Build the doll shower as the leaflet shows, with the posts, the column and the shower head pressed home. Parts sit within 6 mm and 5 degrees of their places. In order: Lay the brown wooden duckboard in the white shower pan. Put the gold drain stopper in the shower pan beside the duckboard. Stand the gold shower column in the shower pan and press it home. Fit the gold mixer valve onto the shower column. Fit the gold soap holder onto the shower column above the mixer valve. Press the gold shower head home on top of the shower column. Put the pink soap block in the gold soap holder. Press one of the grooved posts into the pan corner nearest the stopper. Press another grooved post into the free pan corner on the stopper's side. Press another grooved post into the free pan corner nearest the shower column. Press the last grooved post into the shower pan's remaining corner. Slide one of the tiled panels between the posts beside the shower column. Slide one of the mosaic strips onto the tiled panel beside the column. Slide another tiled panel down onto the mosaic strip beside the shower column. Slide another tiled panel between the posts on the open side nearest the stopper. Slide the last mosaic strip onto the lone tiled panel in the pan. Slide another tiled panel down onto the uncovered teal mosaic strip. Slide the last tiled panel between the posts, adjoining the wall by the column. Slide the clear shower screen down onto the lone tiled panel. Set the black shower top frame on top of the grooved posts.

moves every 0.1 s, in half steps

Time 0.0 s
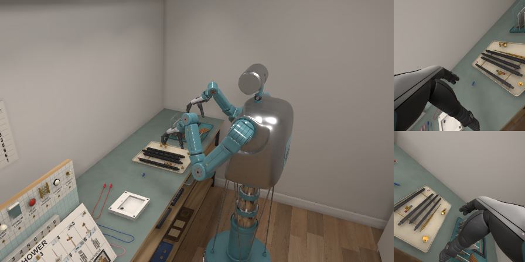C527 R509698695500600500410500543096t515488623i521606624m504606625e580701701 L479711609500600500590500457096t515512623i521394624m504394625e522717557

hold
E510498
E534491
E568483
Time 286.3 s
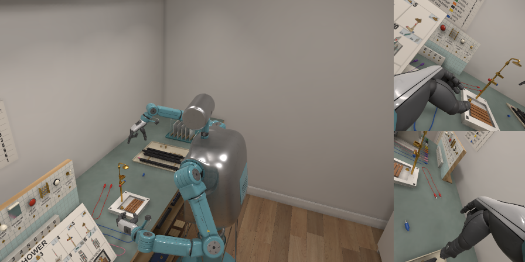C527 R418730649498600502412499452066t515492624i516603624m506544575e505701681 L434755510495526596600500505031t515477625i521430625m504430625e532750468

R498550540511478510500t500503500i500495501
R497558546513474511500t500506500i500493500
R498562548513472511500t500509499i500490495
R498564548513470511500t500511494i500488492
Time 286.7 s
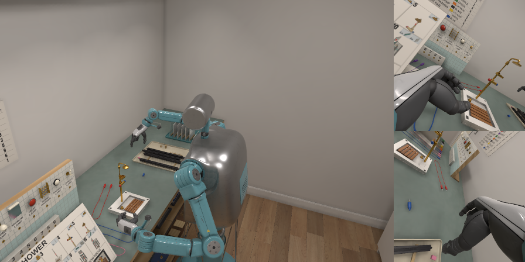C527 R417741658490599509422498437053t516500624i516592625m506544574e508706682 L434755510495526596600500505031t515477625i521430625m504430625e532750468

R498564548516470513500t500513487i500488485
R498564548516472513500t500512484i500489486
R497562546513476509500t501509487i501490490
R494560541510480508500t501511493i501490496
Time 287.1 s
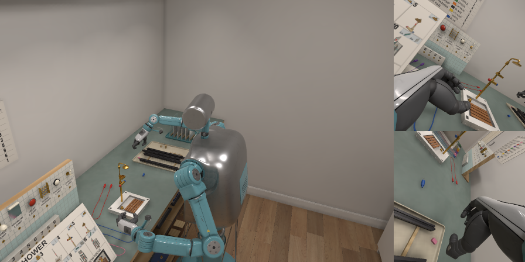C527 R416756670478596516438499421028t516516608i516575608m506544574e510712681 L434755510495526596600500505031t515477625i521430625m504430625e532750468

R494554533508484506500t501510497i501494499
R494548524505490505500t500506499i500495500
R495544520t501506499i501495500
R494542516t499496500i500498500
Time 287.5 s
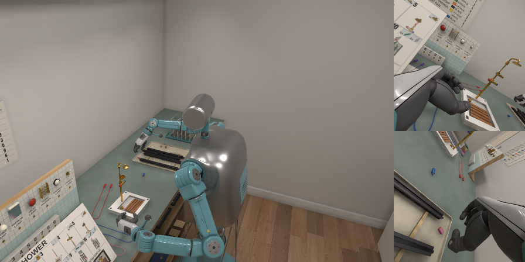C527 R415767675475595517443500418016t517525606i517568608m506544574e508716679 L434755510495526596600500505031t515477625i521430625m504430625e532750468

R493540512
R494536508t500499500i500497500
R495528505t501503500
R497520503t501505500i500497500
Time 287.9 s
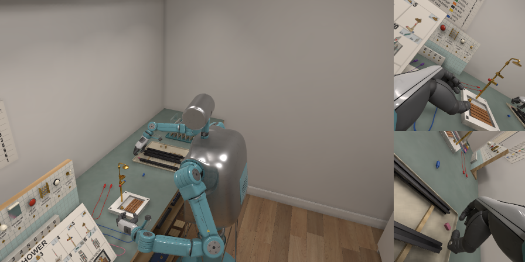C527 R414774677475595517443500418016t517524607i517566608m506544574e506719676 L434755510495526596600500505031t515477625i521430625m504430625e532750468

R499514502t501505500i500499500e498498499
R500510500t500502500
Rt500501499i501497499
R502502500t500501500i500499500m500500501
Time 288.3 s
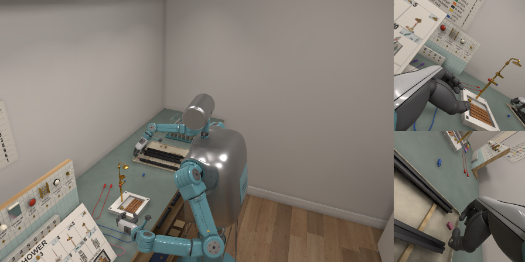C527 R413775677475595518443500418012t517527606i518564608m506544574e505719676 L434755510495526596600500505031t515477625i521430625m504430625e532750468

Rt500501499i500498499m501500500
Rt500501500i499501500m500500501
Rt500501500i500501500
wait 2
R498502500500496498500
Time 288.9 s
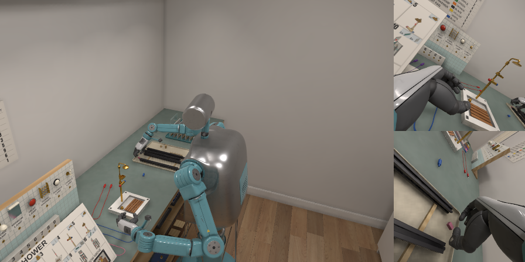C527 R414776677475595518444500417011t517529606i518565608m506544575e505719676 L434755510495526596600500505031t515477625i521430625m504430625e532750468

R498504500497492497500
R498504499497486495500t500502499i500498499m500500499
R498506499496482493500t500502500i500498500
R496508499496482493500
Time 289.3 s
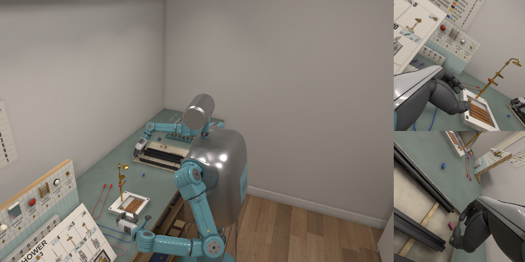C527 R413777677477596513451500413009t517530606i518564607m506544574e500718672 L434755510495526596600500505031t515477625i521430625m504430625e532750468

R496510499496482493500t500503499i500497499m500500497
R498510499499486494500t501500500i500499500m500500501
R500508500499492496500i500500501
R500506502t500499501i500501501m500500502
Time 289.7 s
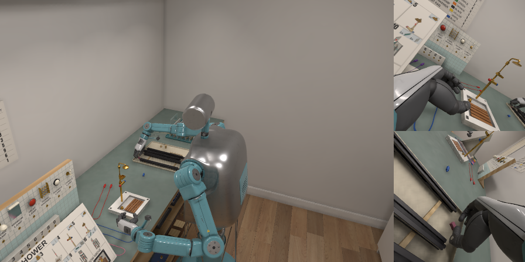C527 R413779676479597508460500408007t518531606i518563608m506543574e490715666 L434755510495526596600500505031t515477625i521430625m504430625e532750468

R500504500
hold
hold
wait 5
R500502500
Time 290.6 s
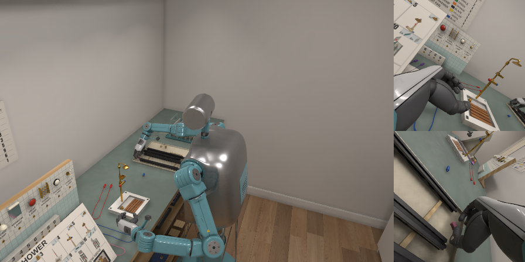C527 R413779676480598509460500408007t518531606i518563608m506543574e490715665 L434755510495526596600500505031t515477625i521430625m504430625e532750468

R500504500
R500506500
R500506500
R500506500
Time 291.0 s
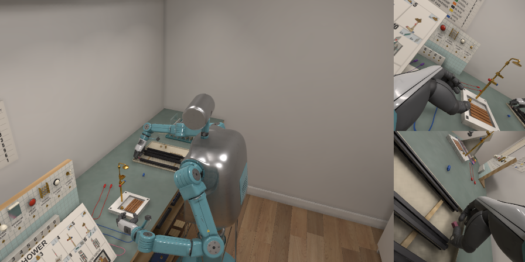C527 R413780676480598509460500408007t518531606i518563608m506543574e489715664 L434755510495526596600500505031t515477625i521430625m504430625e532750468

R500504500
R500504500
R500504500
R500506500
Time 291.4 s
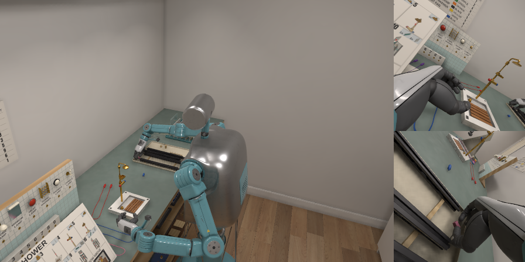C527 R413781676480598509460500408007t518531606i518563608m506543574e488715663 L434755510495526596600500505031t515477625i521430625m504430625e532750468

hold
R500504500
R500504500
R500504500
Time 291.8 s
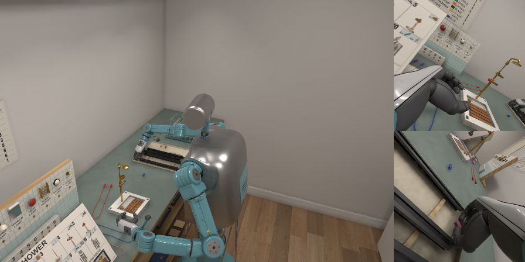C527 R413782676480598509460500408007t518531606i518563608m506543574e487715662 L434755510495526596600500505031t515477625i521430625m504430625e532750468

R500504500
R500504500
R500506500
R500500500
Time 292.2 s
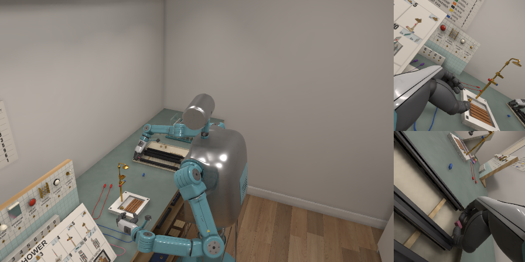C527 R413783676479597509460500408007t518531606i518563607m506543574e486715661 L434755510495526596600500505031t515477625i521430625m504430625e532750468

hold
hold
Ri499501500
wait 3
Rt500505500i500496500
hold
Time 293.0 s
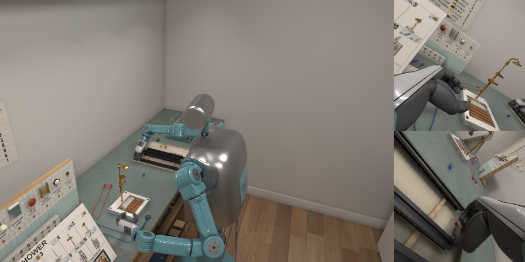C527 R413783676480598509460500408007t518531606i518563608m506543574e487715662 L434755510495526596600500505031t515477625i521430625m504430625e532750468

Ri500495500
Ri501495500
Ri501495500
Rt500498500i500499500
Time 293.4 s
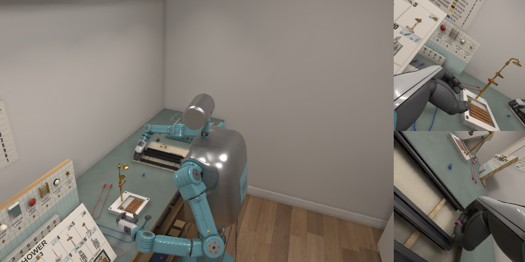C527 R413783676480598509460500408001t517535607i519558608m506543574e487715662 L434755510495526596600500505031t515477625i521430625m504430625e532750468

R500502502t500499499i500499499m500500499
Rt501501498i500499498m500500497
Ri500498499
Rt500503499i500497499m500500497
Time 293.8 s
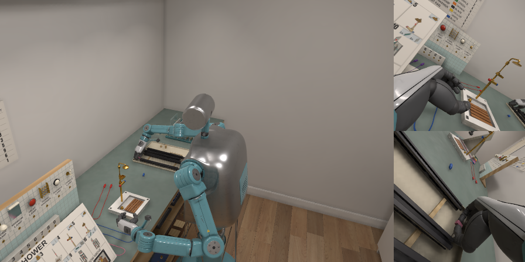C527 R413783677480598509460500408001t518535605i519557607m506543572e486715661 L434755510495526596600500505031t515477625i521430625m504430625e532750468

Rm500500497
Rm500500497
R500502500i500497499m500500497
Rm500500497
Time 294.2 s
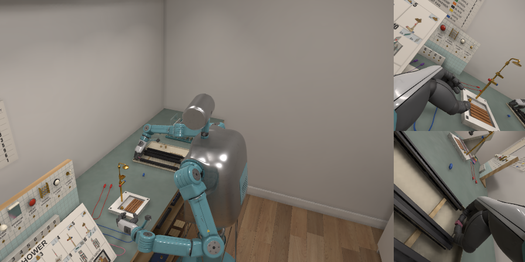C527 R413783677480598509460500408000t517535606i519557607m506544569e486715661 L434755510495526596600500505031t515477625i521430625m504430625e532750468

Rm500500497
Rt501503499
Rm500501498
hold
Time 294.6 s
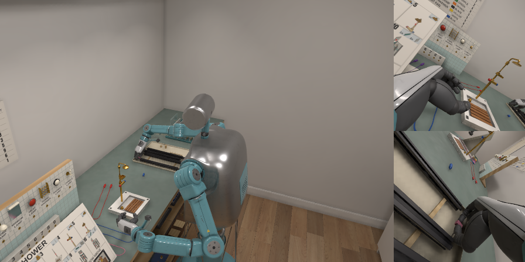C527 R413783677480598509460500408000t518535606i519556607m506544565e486715661 L434755510495526596600500505031t515477625i521430625m504430625e532750468

hold
R500498500
R500494500
R500488500
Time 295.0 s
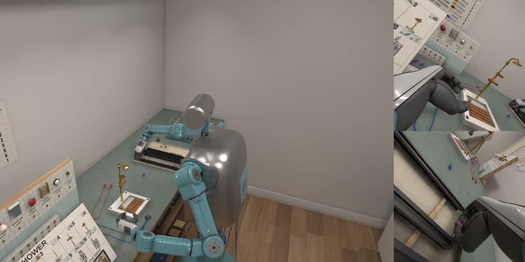C527 R413782677480598509460500408001t518535606i519556607m506545565e487715662 L434755510495526596600500505031t515477625i521430625m504430625e532750468

R500484500
R500482500t500502499i500498499
R500480498i500498500m500500502
R501478498
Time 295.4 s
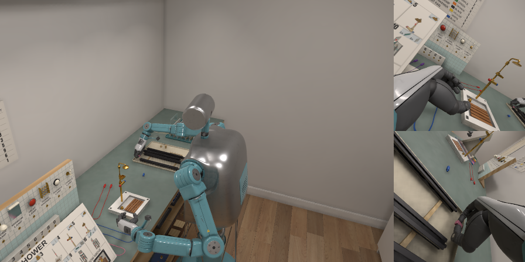C527 R413778677480598509460500408001t518535606i519557607m506545565e490715666 L434755510495526596600500505031t515477625i521430625m504430625e532750468

R504478499m500499503
R504478499
R503478497
R501486498
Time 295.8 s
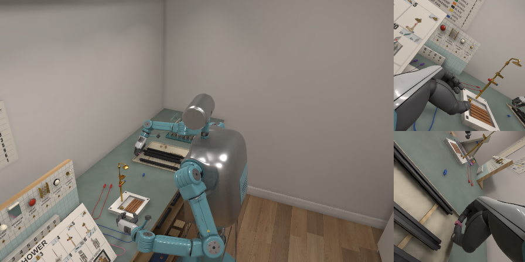C527 R414774676480598509460500408000t518535606i518557608m506544568e494715669 L434755510495526596600500505031t515477625i521430625m504430625e532750468

R502494500
hold
hold
hold
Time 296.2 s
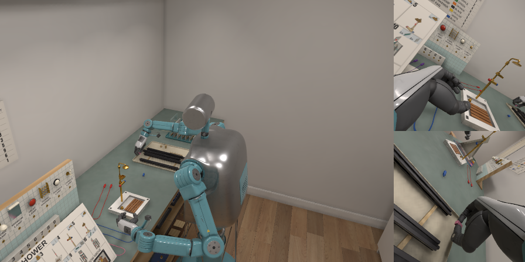C527 R414773676480598509460500408000t518535606i518557608m506543568e495715670 L434755510495526596600500505031t515477625i521430625m504430625e532750468

R501496498
R503488495
R506480490
R509472485500502500500
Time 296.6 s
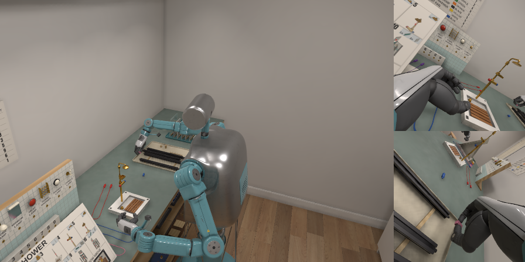C527 R415770674480597509460500408000t518535606i518557608m506543568e497715672 L434755510495526596600500505031t515477625i521430625m504430625e532750468

R510470475500508500500
R511472462500512500500
R509480448500520500500t500501500i501497498
R507486438500526500500e537500524
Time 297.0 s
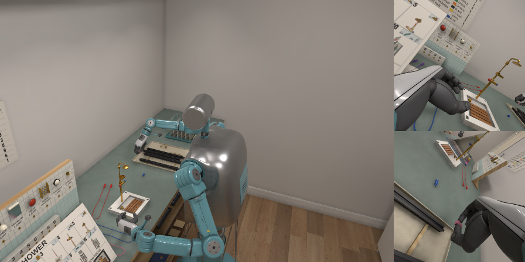C527 R417765666481597512450501414000t518535606i519556608m506543568e505716677 L434755510495526596600500505031t515477625i521430625m504430625e532750468

R507492430498532500500
R506494426498534500500t500503499
R505498422498534500500m500500499
R505498422498536500500i500497498m500501498
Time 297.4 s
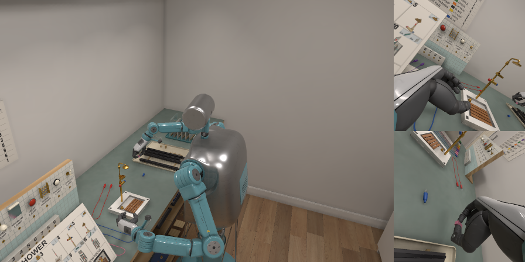C527 R418764650484597516430501429000t517535606i519556607m506544567e509716680 L434755510495526596600500505031t515477625i521430625m504430625e532750468

R505498422498536499500i500496498
R505498422498534499500m500501498
R503498423498534500500
R504498425500536500500
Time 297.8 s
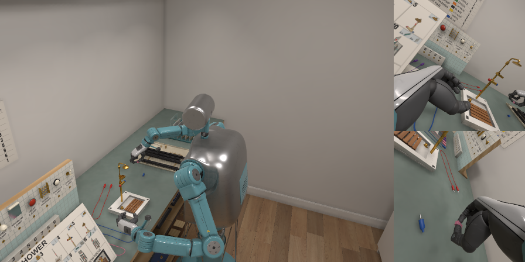C527 R419763634489598519414500449001t517535606i519556607m506545565e506719677 L434755510495526596600500505031t515477625i521430625m504430625e532750468

R504496425500536500500
R504496425500536500500
R503500429500536500500
R504506435500536500500
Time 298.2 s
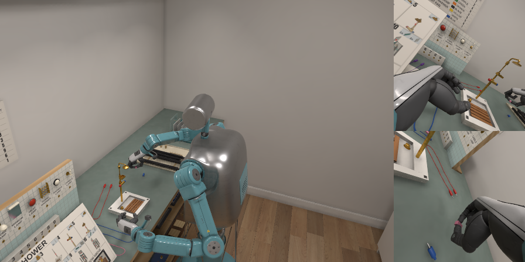C527 R420763618494598521404500473000t517535606i519556607m506545565e498724668 L434755510495526596600500505031t515477625i521430625m504430625e532750468

R508514440500534500500
R509522446500534500500
R510528452500532500500i501497499e475522449
R512532458500532500500t500502499i500498499m500500501
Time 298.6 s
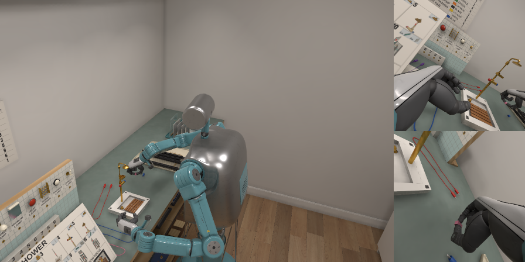C527 R422768607500598522400500497000t517535606i519556607m506545565e491730657 L434755510495526596600500505031t515477625i521430625m504430625e533750468

R513534462500530502500
R512534464500528500500m500499502
R509532469500522500500t501503499
R507532478502516500500
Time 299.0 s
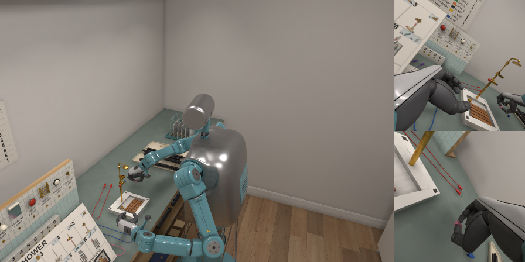C527 R425775600504598521401500516000t517535606i519556607m506544567e489735647 L434755510495526596600500505031t515477625i521430625m504430625e532750468

R505530486502510500500
R502528493500506500500
R500522498
R500518498
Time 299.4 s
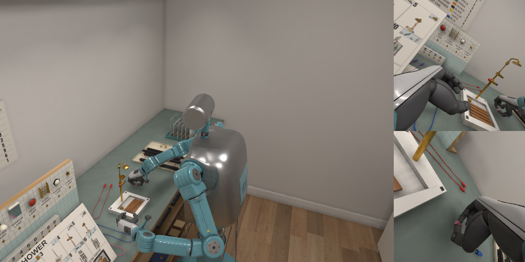C527 R425780599504598522402500520000t518535606i519556607m506544567e490738643 L434755510495526596600500505031t515477625i521430625m504430625e532750468

R500514500
R500508500
R500504500
hold
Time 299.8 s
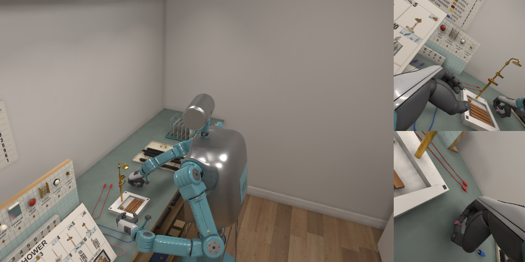C527 R425782599505598522402500520000t518535606i519556607m506544567e490738643 L434755510495526596600500505031t515477625i521430625m504430625e532750468

R500500500
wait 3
R500502500
R500504500
R500504500
R500504500
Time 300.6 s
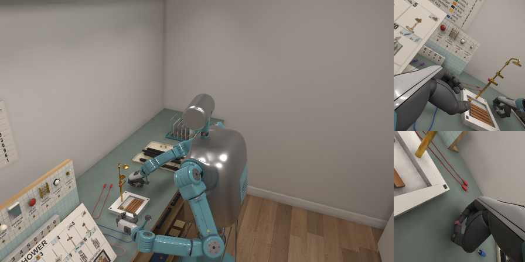C527 R425782599504598522402500520000t518535606i519556607m506544567e490739643 L434755510495526596600500505031t515477625i521430625m504430625e532750468

R500504500
R500504500
R500504500
R500504500
